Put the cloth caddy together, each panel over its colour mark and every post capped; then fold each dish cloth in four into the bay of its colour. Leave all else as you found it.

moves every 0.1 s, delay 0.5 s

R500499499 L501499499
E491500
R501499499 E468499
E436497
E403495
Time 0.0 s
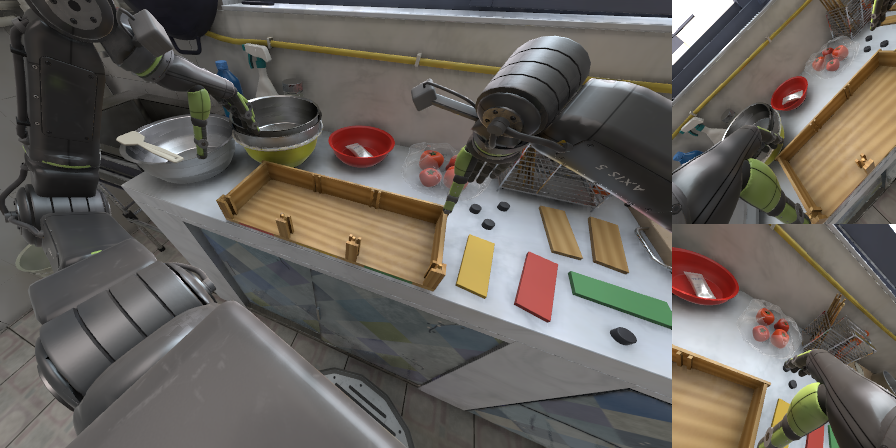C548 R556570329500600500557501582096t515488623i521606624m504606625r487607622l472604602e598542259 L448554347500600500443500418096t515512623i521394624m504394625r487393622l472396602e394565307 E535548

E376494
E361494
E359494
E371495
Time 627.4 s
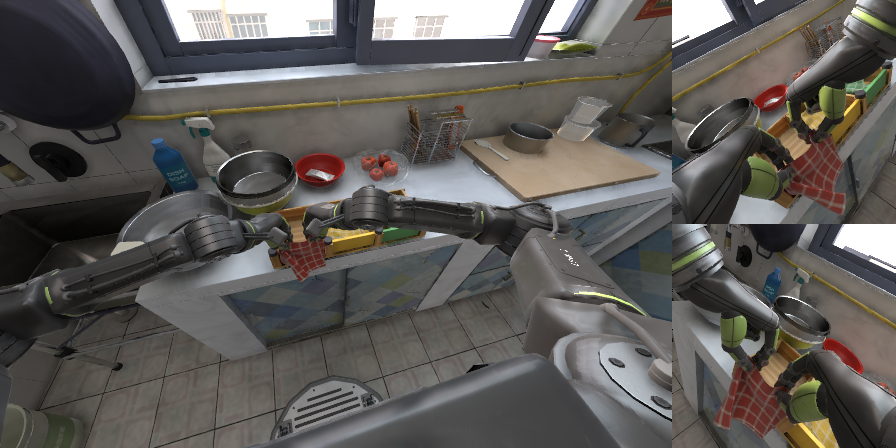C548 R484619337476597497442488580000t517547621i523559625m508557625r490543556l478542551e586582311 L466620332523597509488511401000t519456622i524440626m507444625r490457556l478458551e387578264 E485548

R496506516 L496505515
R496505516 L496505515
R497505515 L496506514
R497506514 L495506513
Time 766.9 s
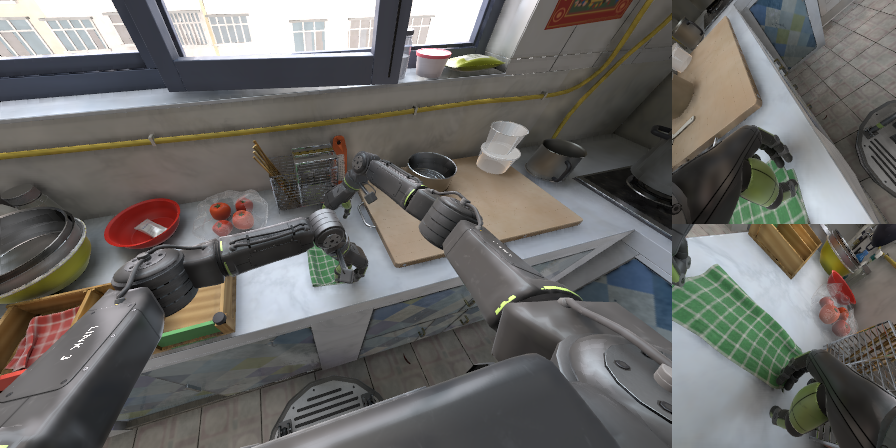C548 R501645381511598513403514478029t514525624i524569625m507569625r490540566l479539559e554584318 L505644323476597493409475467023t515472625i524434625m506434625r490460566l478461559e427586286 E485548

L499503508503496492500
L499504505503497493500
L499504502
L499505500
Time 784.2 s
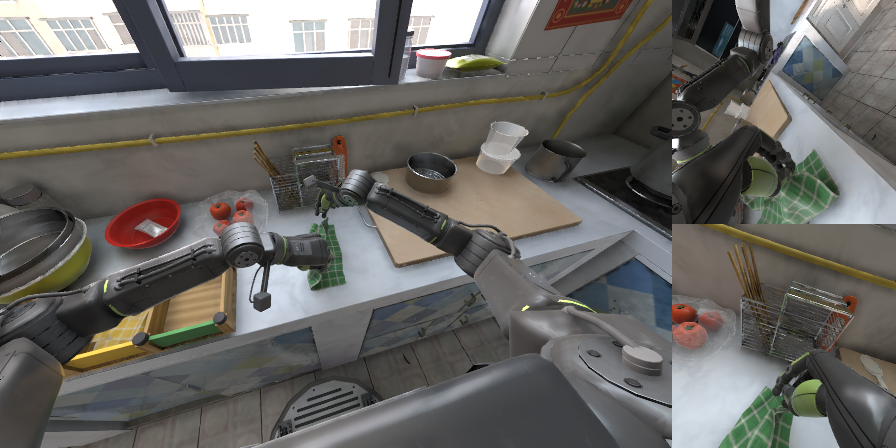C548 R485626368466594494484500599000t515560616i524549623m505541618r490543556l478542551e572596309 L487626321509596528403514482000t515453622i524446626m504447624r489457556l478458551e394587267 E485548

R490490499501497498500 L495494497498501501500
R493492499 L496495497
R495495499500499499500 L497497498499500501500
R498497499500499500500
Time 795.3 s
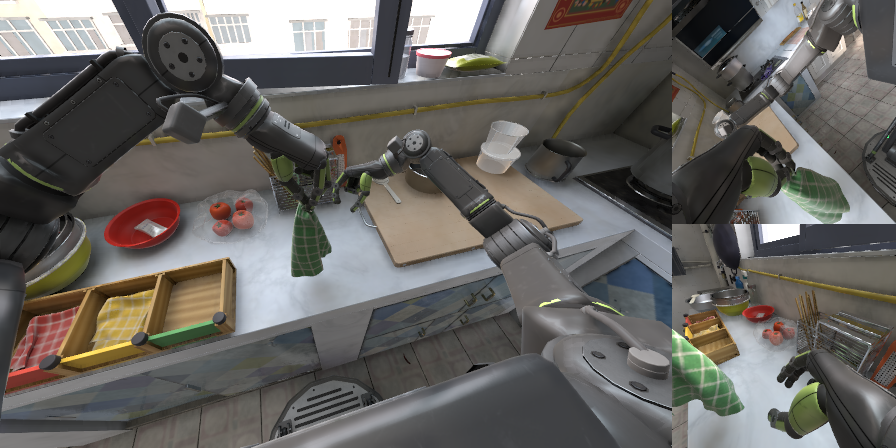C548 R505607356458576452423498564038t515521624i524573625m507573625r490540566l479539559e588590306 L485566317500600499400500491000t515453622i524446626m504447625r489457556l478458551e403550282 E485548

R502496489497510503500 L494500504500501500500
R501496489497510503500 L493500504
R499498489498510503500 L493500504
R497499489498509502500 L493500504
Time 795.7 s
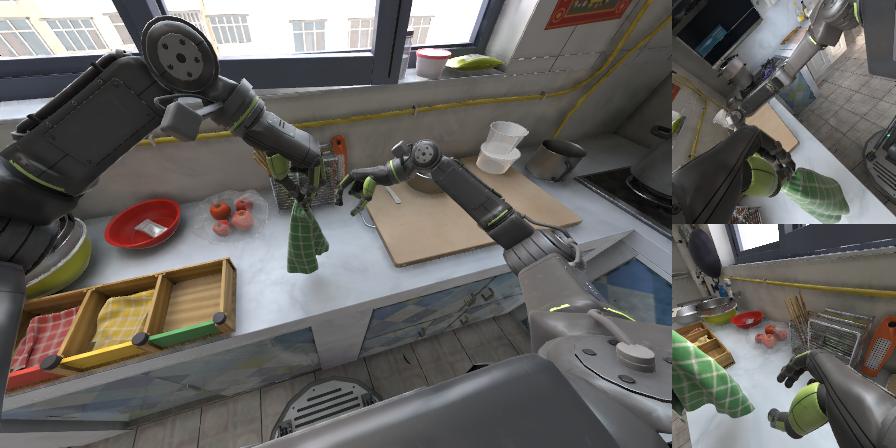C548 R506606353449573455432498574038t515521624i524573625m507573625r490540566l479539559e596590300 L483567320500600499400500491000t515453622i524446626m504447625r489457556l478458551e403551282 E485548

R494499489498508502500 L494500504
R492499489498507503500 L494500504
R489500489499506503500 L494500504
R488501489499505502500 L494500504501501500500
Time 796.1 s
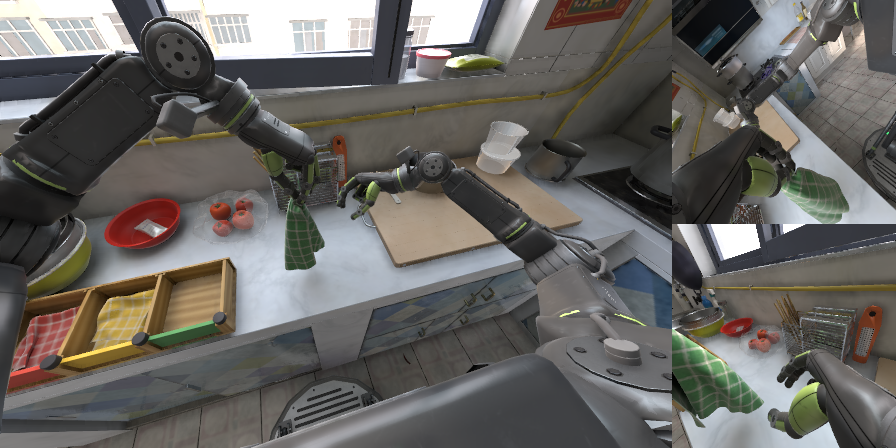C548 R506604349439569460445499583038t515521624i524573625m507573625r490540566l479539559e602590294 L481568322500600499400500492000t515453622i524446626m504447625r489457556l478458551e402551282 E485548

R488501488499505502500 L494500503
R488500488500506502500 L493500503
R488500488500506502500 L493500504
R488501488499505502500t500501500i500499500 L493500505
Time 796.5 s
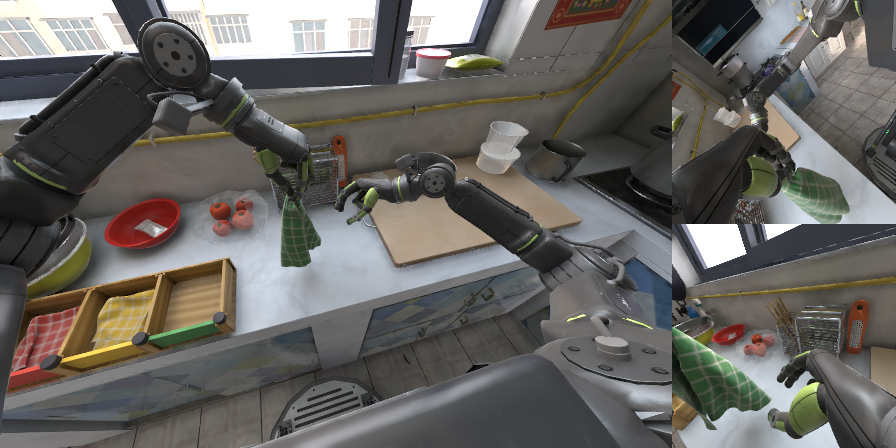C548 R503604345432565467456499590038t515521624i524573625m507573625r490540566l479539559e605590291 L478568325500600499400500492000t515453622i524446626m504447625r489457556l478458551e402552282 E485548

R488501489499505503500t500507499i500497499m500498499r500500499 L494500505
R488501489499506503500t500501500i500499500m499500500r500500501 L493500505
R488502489500506502500t500507499i500497500m500497500r500500499 L493501504500501500500
R487502489500505502500t500498501i500500501m500499501r500500501 L493501504
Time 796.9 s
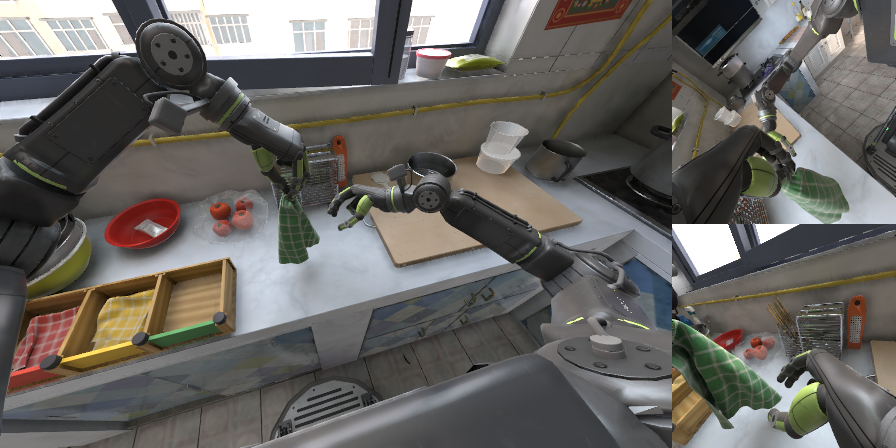C548 R499605341428563471463499593038t515521624i524573625m507573625r490540566l479539559e605592290 L476569327500600500400500493000t515453622i524446626m504447625r489457556l478458551e402552282 E485548

R487502488499505502500t500498500 L494500504
R487502488499506502500i500501500 L495500505
R488502489499505502500 L495500504
R489501490500505502500 L495500504
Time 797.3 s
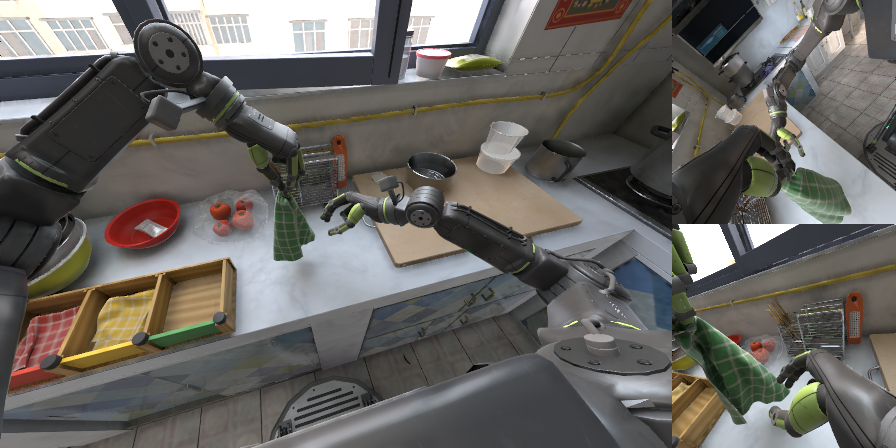C548 R494606337423560477470499596033t515524624i524571625m506572625r490540566l479539559e603597288 L473569329500600500400500493000t515453622i524446626m504447625r489457556l478458551e402553282 E485548

R491501491500504502500 L495500503
R493500492500504501500 L496500502
R495500495 L497499500
R496500496500501501500 L498499500
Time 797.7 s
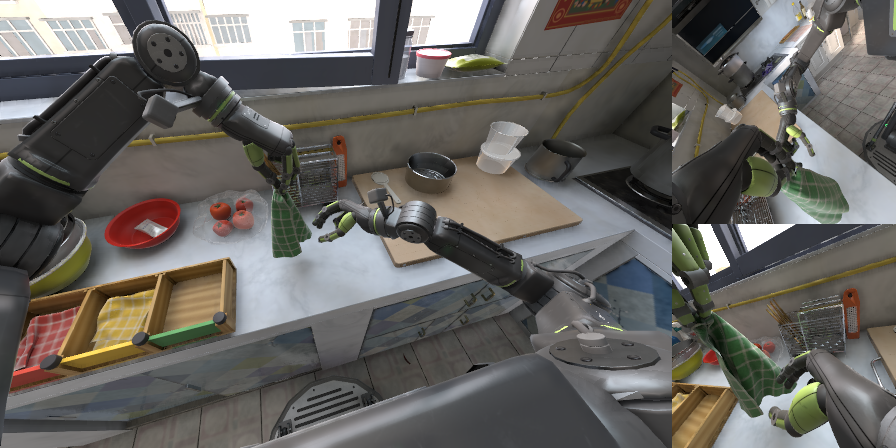C548 R488607332420557482478500598034t515523624i524571626m506571625r490540567l479539559e599604286 L471570332500600500400500494000t515453622i524446626m504447625r489457556l478458551e402553282 E485548

hold
hold
hold
hold
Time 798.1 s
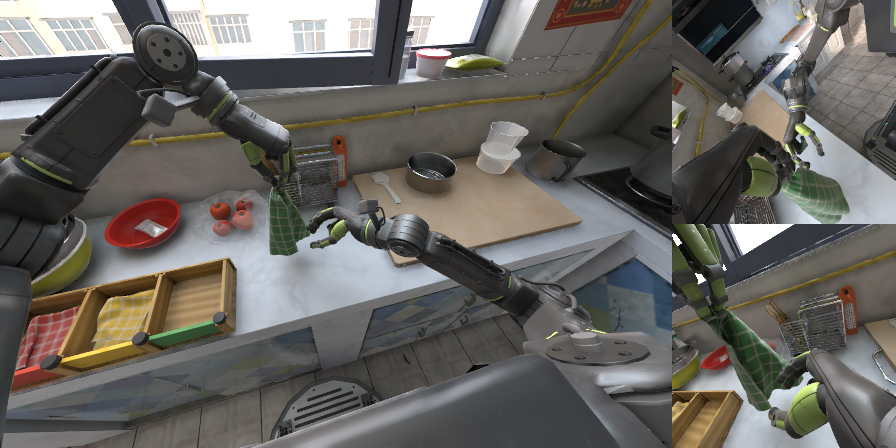C548 R485608330418555487484499599034t515523624i524571625m506571625r490540567l479539559e595609284 L469570334500600500400500494000t515453622i524446626m504447625r489457556l478458551e402553282 E485548

L499499499500501500500
hold
hold
hold
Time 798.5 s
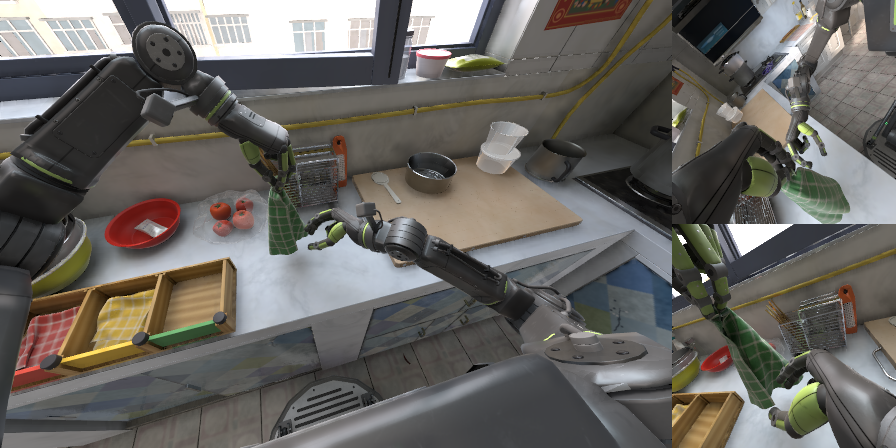C548 R484608329417554487485500599034t515523624i524571625m506571625r490540567l479539559e595609283 L469570334500600500400500494000t515453622i524446626m504447625r489457556l478458551e402553282 E485548

hold
hold
hold
hold
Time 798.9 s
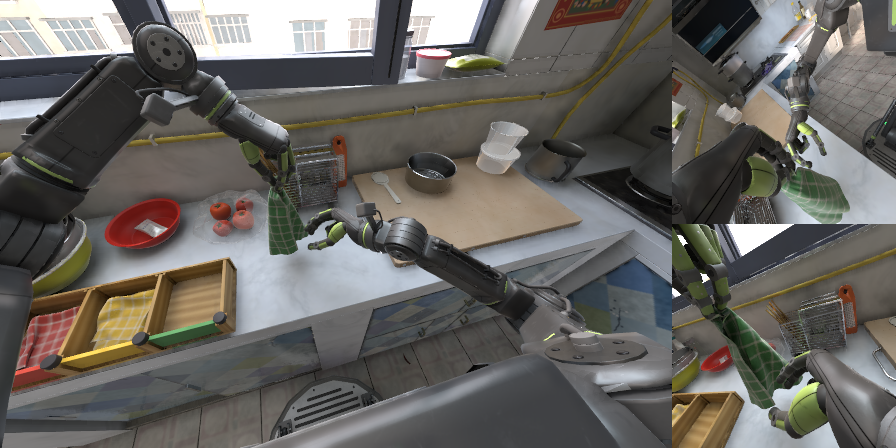C548 R484608329417554487485500599034t515523624i524571625m506571625r490540567l479539559e595609283 L469571334500600500400500495000t515453622i524446626m504447625r489457556l478458551e403553282 E485548

hold
hold
hold
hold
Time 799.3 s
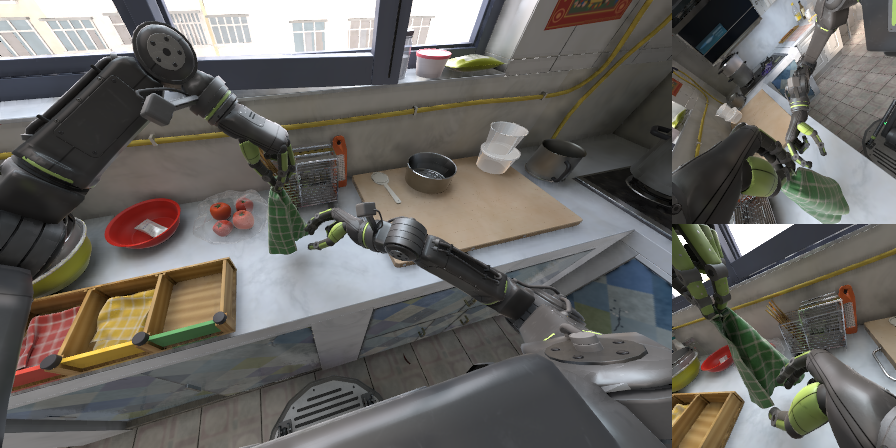C548 R484608329417554487485500599034t515523624i524571625m506571625r490540567l479539559e595609283 L469571334500600500400500495000t515453622i524446626m504447625r489457556l478458551e403553282 E485548

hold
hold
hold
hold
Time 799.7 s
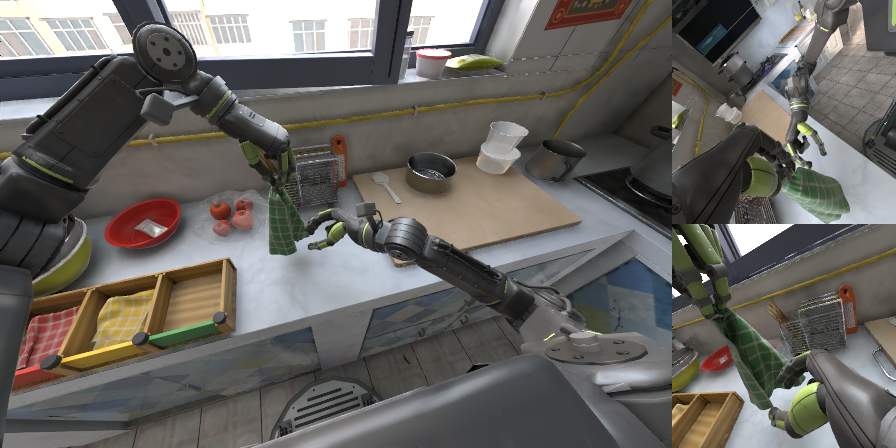C548 R484608329417554487485500599034t515523624i524571625m506571625r490540567l479539559e595609283 L469571334500600500400500495000t515453622i524446626m504447625r489457556l478458551e403553282 E485548

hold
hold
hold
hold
